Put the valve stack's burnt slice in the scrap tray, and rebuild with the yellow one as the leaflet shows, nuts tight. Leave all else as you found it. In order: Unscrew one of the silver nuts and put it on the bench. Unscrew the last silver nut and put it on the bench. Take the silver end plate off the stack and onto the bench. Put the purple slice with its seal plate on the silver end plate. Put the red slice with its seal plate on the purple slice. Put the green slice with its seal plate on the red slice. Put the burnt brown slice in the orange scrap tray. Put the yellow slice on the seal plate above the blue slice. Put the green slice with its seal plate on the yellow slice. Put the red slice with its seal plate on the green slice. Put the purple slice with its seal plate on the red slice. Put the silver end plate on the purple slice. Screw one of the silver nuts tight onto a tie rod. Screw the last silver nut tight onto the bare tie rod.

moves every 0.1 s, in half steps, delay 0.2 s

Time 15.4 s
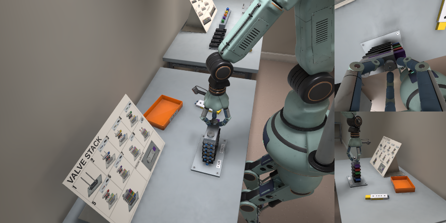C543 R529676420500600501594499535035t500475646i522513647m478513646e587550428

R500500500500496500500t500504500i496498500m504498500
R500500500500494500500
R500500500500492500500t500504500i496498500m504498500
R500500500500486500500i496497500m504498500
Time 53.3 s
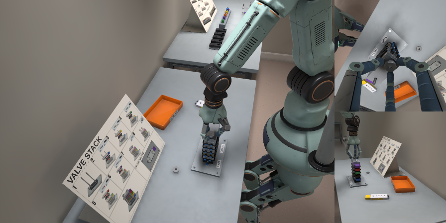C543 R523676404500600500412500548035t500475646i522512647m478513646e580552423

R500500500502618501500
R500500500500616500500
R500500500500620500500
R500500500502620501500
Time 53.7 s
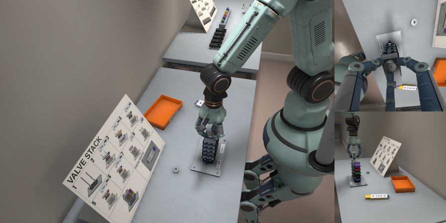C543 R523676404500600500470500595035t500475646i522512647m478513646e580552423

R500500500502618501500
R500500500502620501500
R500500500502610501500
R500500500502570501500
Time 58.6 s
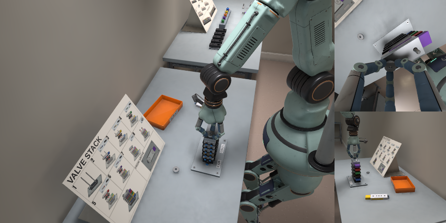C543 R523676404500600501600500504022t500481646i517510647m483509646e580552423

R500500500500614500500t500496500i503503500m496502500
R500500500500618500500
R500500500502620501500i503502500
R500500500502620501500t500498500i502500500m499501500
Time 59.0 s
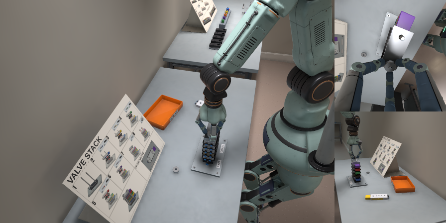C543 R523676404500600500573500432030t500477646i519513647m479511646e580552424

R500500500500618500500m500501500
R500500500500618500500m500501500
R500500500502618501500t500499500i501500500m500501500
R500500500502618501500
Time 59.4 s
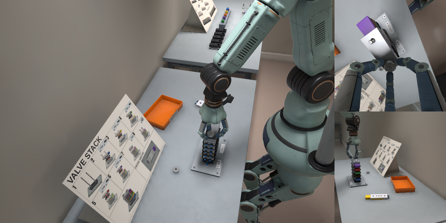C543 R523676404500600500493500400033t500475646i521513647m479512646e581552424

R500500500500618500500
R500500500500620500500
R500500500500618500500
R500500500500618500500
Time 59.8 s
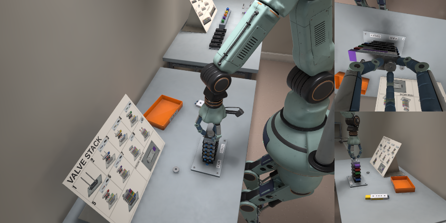C543 R523676404500600500418500442034t500475646i522513647m479512646e581552423

R500500500500618500500
R500500500502616501500
R500500500502620501500
R500500500500620500500
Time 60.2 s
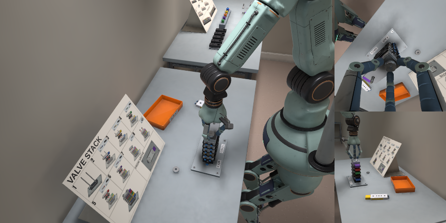C543 R523676404500600500404500526035t500475646i522513647m479512646e580552423

R500500500500618500500
R500500500502618501500
R500500500502620501500
R500500500502618501500
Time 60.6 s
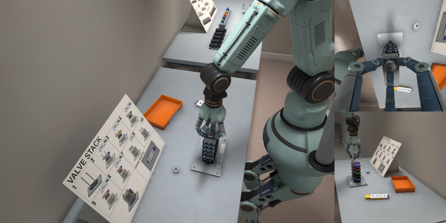C543 R523676404500600500460500592035t500475646i522513647m479512646e580552423

R500500500502618501500
R500500500502618501500
R500500500500620500500
R500500500499610502500
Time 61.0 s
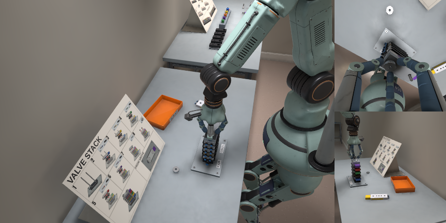C543 R523676404500600501546499589035t500475646i522513647m479512646e580552423

R500500500502568501500
R501500498502524501500
R501500498500504500500
R500500500
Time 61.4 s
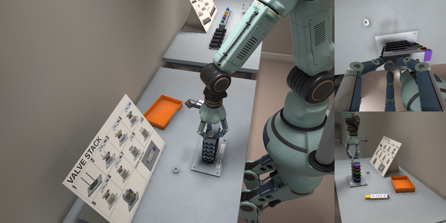C543 R523676404500600501584500554035t500475646i522513647m479512646e580552423

hold
Rt500505500i495497500m504498500
R500500500500496500500
R500500500500494500500t500505500i495497500
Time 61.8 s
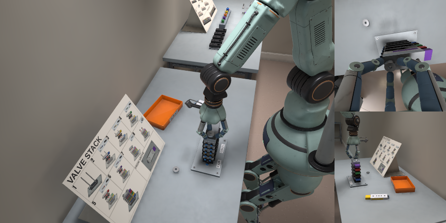C543 R523676404500600500584500554033t500476646i521513647m479512646e580552423

R500500500500492500500t500505500i495497499m504498500
R500500500500486500500t500500501i499499499m504498500
R500500500500476500500t500503499i495497498m504498499
R500500500500462500500t500508495i489493494m510494494
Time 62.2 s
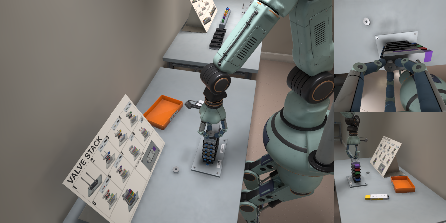C543 R523676404500600500581500559025t500480647i517510647m482510647e580552423

R500500500500438500500t500511495i487492493m512493493
R500500500498416499500
R500500500498398499500i488492494m513494494
R500498500500386500500t500511495i486490493m514493493
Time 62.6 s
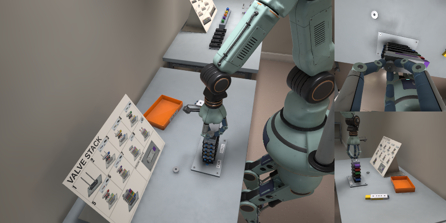C543 R523676404500600500548500588022t500481646i516510646m483509646e580552423

R501498498500382500500t500513494i485490492m516492491
R501500498498382499500i484489491m517491491
R502500501498384499500
R502498501498380499500t500513494
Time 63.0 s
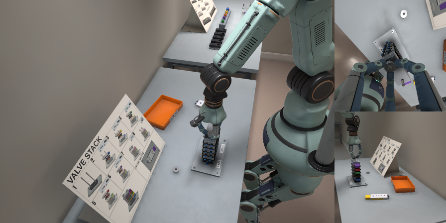C543 R523676404500600500465500594022t500481646i515510646m483510646e580552423

R500498500498380499500
R500500500500380500500
R500500500500384500500
R500498500500382500500
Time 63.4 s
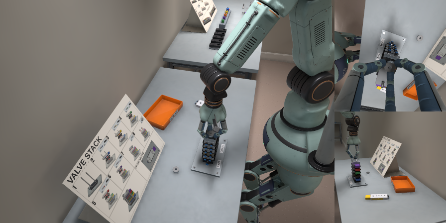C543 R523676404499600500402499521022t500481646i515509646m483510646e581552423

R500498500499382497500
R500500500499382497500
R500500500500382500500
R500498500500380500500
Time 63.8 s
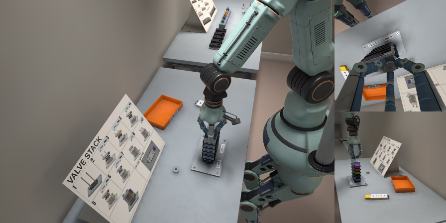C543 R523676404500600500415500448022t500481646i515509646m483510646e580552423

R500498500498382499500
R500500500498382499500
R500500500500384500500
R500498500500380500500
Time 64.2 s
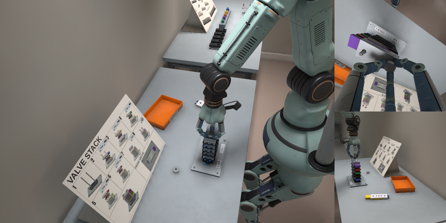C543 R523676404500600500486500401022t500481646i515509646m483510646e580552424

R500498500498380499500
R500500500498382499500
R500500500500382500500i485489491m516490490
R500498500500382500500
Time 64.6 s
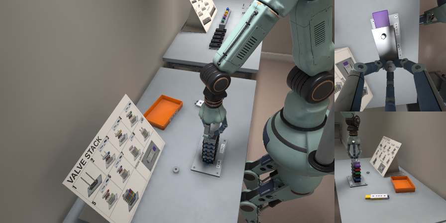C543 R523676404501600500568500427022t500481646i515509646m483510646e580552423

R500498500498382499500
R500500500498392499500
R500500500500432500500
R501498498500474500500
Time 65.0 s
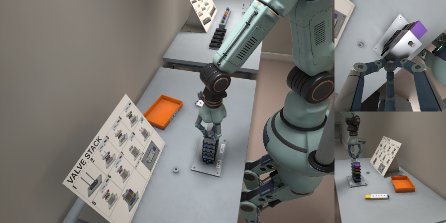C543 R523676404501600500600499503022t500481646i516509646m483509646e580552423

hold
R500500500
Rt500510495i489492494m512492494
R500498500500510500500t500504498i496497498m504497498
R500498500500528500500t500499500i501501500m499501500
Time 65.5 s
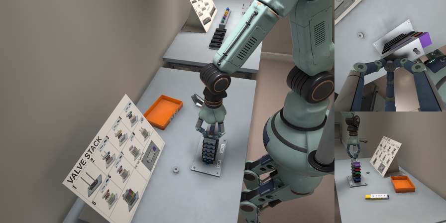C543 R523676404500600501599500515022t500481646i516509646m483509646e580552423

R500500500500564500500t500497500i503502500m497501500
R500500500502600501500t500496500i503503500m496502500
R500500500502616501500
R501500498500616500500t500498500i503502500m499501500
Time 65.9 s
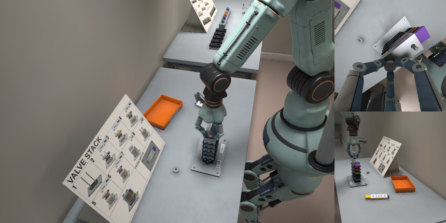C543 R523676404500600500598500480027t500478646i519510647m481511646e580552423

R500500500500620500500t500499500m499501500
R500500500502618501500t500499500
R500500500502618501500
R500500500502620501500
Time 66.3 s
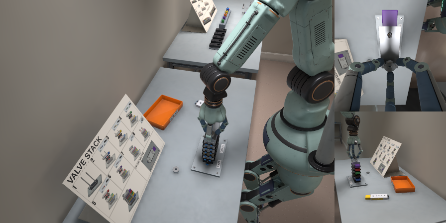C543 R523676404500600500547500412033t500476646i521512647m479512646e581552424

R500500500500618500500
R500500500500618500500
R500500500500618500500
R500500500502618501500
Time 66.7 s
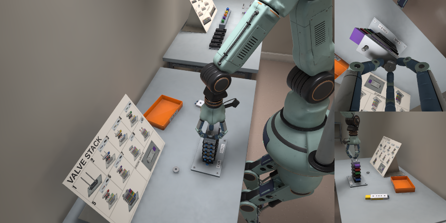C543 R523676404500600500461500408034t500475646i522513647m479513646e581551424

R500500500502618501500
R500500500500618500500
R500500500500620500500
R500500500500620500500
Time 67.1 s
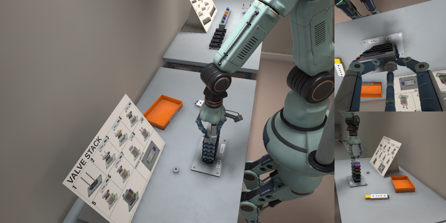C543 R523676404500600500404500471034t500475646i522513647m479513646e581551424

R500502500502620501500
R500500500502620501500
R500500500500616500500
R500500500500616500500
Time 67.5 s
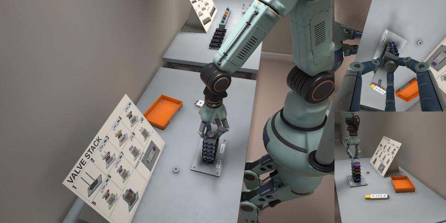C543 R523676404500600500418500557034t500475646i522513647m479513646e581552423

R500500500502618501500
R500500500502620501500
R500500500502618501500
R500500500502618501500
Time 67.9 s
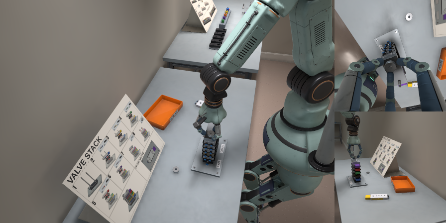C543 R523676404500600500492500600034t500475646i522513647m479513646e580552423

R500500500502620501500
R500500500500610500500
R500500500500570500500
hold
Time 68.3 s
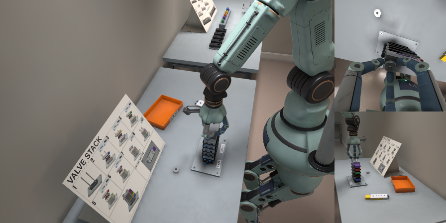C543 R523676404500600500578500563034t500475646i522513647m479513646e580552423

hold
hold
R500500500500498500500t500504500i496498500m503498500
R500500500500496500500
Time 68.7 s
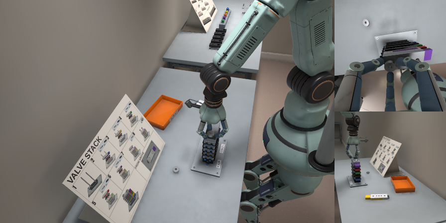C543 R523676404500600500584500554034t500475646i522513647m479513646e580552423

R500500500500490500500t500504500i496498500m503498500
R500500500500486500500t500504500i496497500m503498500
R500500500500476500500t500504500i496497500m503498500
R500500500500462500500t500499500i500499500m501499500
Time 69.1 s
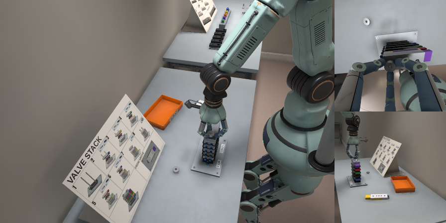C543 R523676404500600500581500559026t500479647i518511647m482511646e580552423

R500500500500438500500t500505497i493496496m506497497
R500500500500416500500t500510495i487492492m513494493
R500500500498400499500t500515493i483490490m517491490
R500500500498386499500
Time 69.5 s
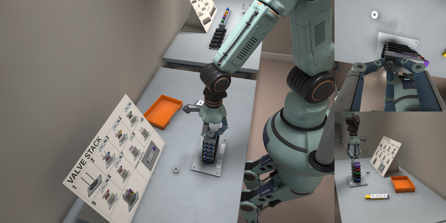C543 R523676404500600501548499588023t500480646i516510646m483509646e580552423

R500500500498384499500i485489491m516492492
R502498501498382499500
R502498501498384499500
R500500500500380500500
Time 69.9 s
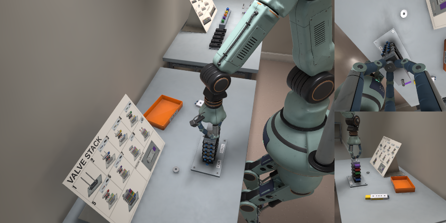C543 R523676404500600500466500594022t500481646i515510646m483509645e580552423

R500500500500384500500
R500498500498382499500
R500498500498382499500
R500500500498382499500
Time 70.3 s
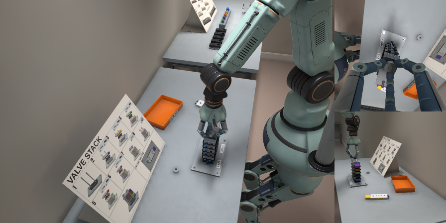C543 R523676404500600500402500522022t500481646i515510646m484509645e581552423

R500498500500382500500i486488491
R500498500500384500500
R500500500500380500500
R500500500498382499500
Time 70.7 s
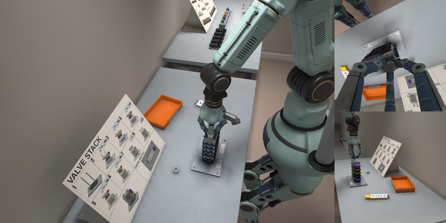C543 R523676404500600500415500448022t500481646i516510646m484509645e581552423

R500498500498384499500
R500498500500384500500
R500500500500382500500
R500500500500382500500
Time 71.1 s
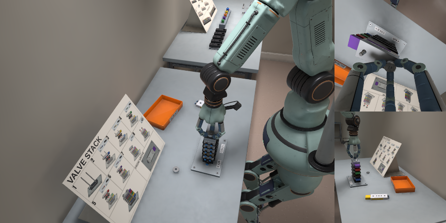C543 R523676404500600500486500401022t500481646i516509646m484509645e581552424

R500498500500382500500
R500498500498382499500
R500500500498382499500
R500500500500382500500
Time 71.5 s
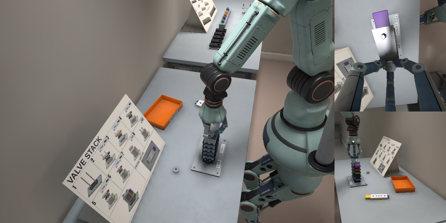C543 R523676404500600500567500426022t500481646i516509646m484509645e581552424

R500498500500384500500
R500498500500390500500
R500500500500432500500
R500500500500476500500
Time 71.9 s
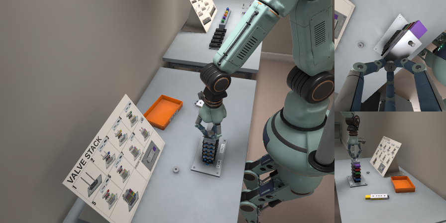C543 R523676404500600501600500503022t500481646i516509646m484510645e581552423

Rt500512495i488489493m512492494
Rt500510496i491491495m509494496
Rt500507497i493493496m507495497
R500500500500510500500t500503499i497498499m503498499
R500500500500528500500t500499500i501501500m500501500
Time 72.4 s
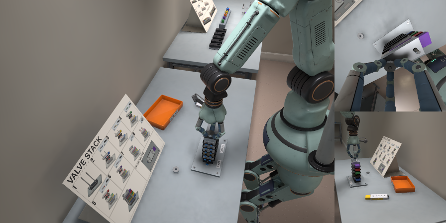C543 R523676404500600501599500514022t500480646i516509646m483509646e581552423

R500500500500564500500t500497500i502502500m498501500
R500500500500598500500t500496500i503502500m497501500
R500500500500614500500
R500500500502618501500i502501500
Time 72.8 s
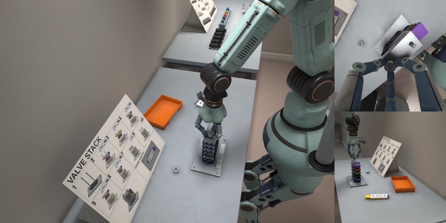C543 R523676404500600500591500459029t500477646i519511646m481511646e581551424

R500500500502618501500t500499500i502501500m498501500
R500500500500618500500t500499500i502501500m498501500
R500500500500618500500
R500500500500618500500i501501500m498501500
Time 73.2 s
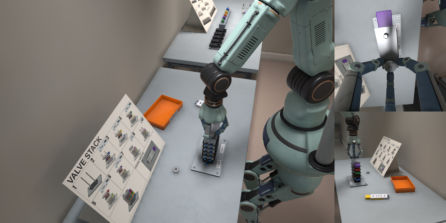C543 R523676404500600500536500407033t500475646i521512646m480512646e581551424

R500500500500620500500
R500500500502618501500
R500500500503618499500
R500500500500618500500
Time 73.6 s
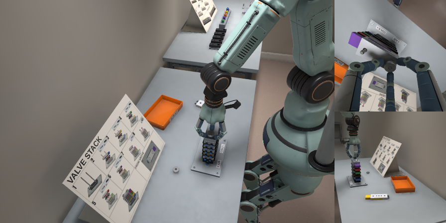C543 R523676404500600500451500413035t500475646i522513647m478513646e581551424

R500500500500618500500
R500500500500618500500
R500500500502616501500
R500500500502618501500
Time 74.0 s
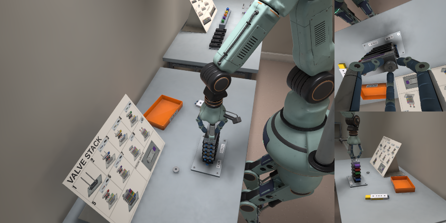C543 R523676404500600500401500483035t500475646i522513647m478513646e581551424

R500500500500618500500
R500500500500616500500
R500500500502618501500
R500500500502618501500
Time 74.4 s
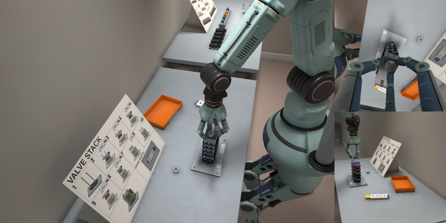C543 R523676404500600500424500565035t500475646i522513647m478513646e581552424

R500502500502618501500
R500502500502620501500
R500500500501618503500
R500500500499616502500
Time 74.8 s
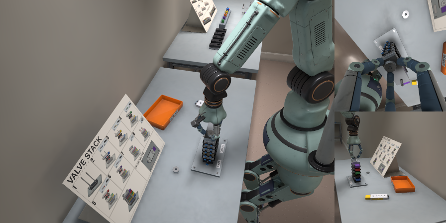C543 R523676404500600501514499599035t500475646i522513647m478513646e580552423

R500500500500618500500
R500500500502612501500
R500500500502570501500
hold
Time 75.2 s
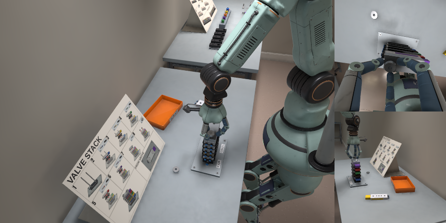C543 R523676404500600500578500563035t500475646i522513647m478513646e581552423

hold
R500500500500500500500
hold
Rt500505500i496498500m503498500
R500500500500498500500
R500500500500494500500i496498500
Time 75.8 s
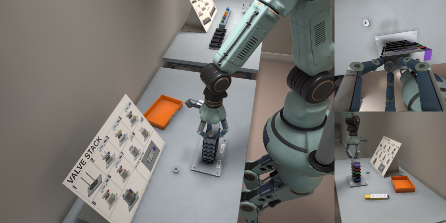C543 R523676404500600501584500554034t500476646i522512647m478513646e581552423

R500500500500490500500t500505500i496497500m503498500
R500500500500486500500t500499500i496497500m503498500
R500500500500476500500t500499500i496497500m503498501
R501500498500462500500t500502499i498499499m501500500
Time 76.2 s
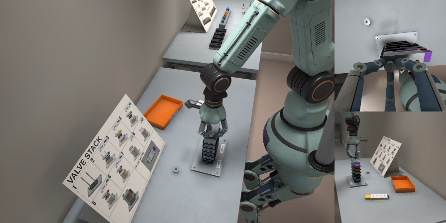C543 R523676404500600501580500560025t500480647i517510647m481511646e581552423

R501500498498438499500t500509497i493496496m506497497
R500500500498418499500t500514495i487491492m512493493
R500500500500402500500t500512495i487489492
R500498500500392500500t500512494i487488491m513493493
